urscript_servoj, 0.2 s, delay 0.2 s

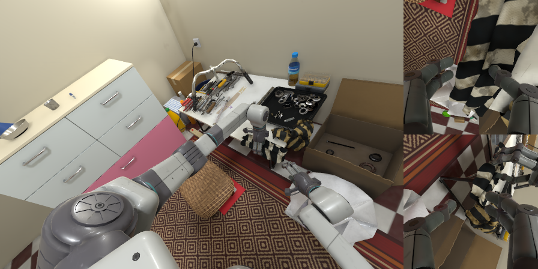R joints 55 4 -75 70 18 -21 13, 643 209 403, 40 71 -57, 28 50 82, 44, tips 0 -31 145, 12 30 147, -12 30 147. L joints 65 31 -28 47 -138 82 12, 705 389 380, -9 -1 -100, 96 25 -9, 54, tips 0 37 145, 12 -34 146, -12 -35 146. Torso joints 29. Camera 312 69 1136, 27 65 -71, 67 -66 -35
servoj([0.9643, 0.0676, -1.3083, 1.2186, 0.3091, -0.3676, 0.2187]) # right
rq_move(166) # right
set_thumb([0.000, -0.031, 0.145]) # right
set_index([0.012, 0.030, 0.147]) # right
set_middle([-0.012, 0.030, 0.147]) # right
servoj([1.1283, 0.5328, -0.4906, 0.8202, -2.4167, 1.4342, 0.2048]) # left
rq_move(145) # left
set_thumb([0.000, 0.037, 0.145]) # left
set_index([0.012, -0.034, 0.146]) # left
set_middle([-0.012, -0.035, 0.146]) # left
set_torso([0.029])

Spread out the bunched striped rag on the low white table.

servoj([0.9649, 0.0654, -1.3070, 1.2167, 0.3081, -0.3692, 0.2182]) # right
rq_move(165) # right
set_index([0.012, 0.030, 0.146]) # right
set_middle([-0.012, 0.030, 0.146]) # right
servoj([1.1276, 0.5359, -0.4894, 0.8213, -2.4089, 1.4464, 0.1999]) # left
rq_move(151) # left
set_thumb([0.000, 0.035, 0.146]) # left
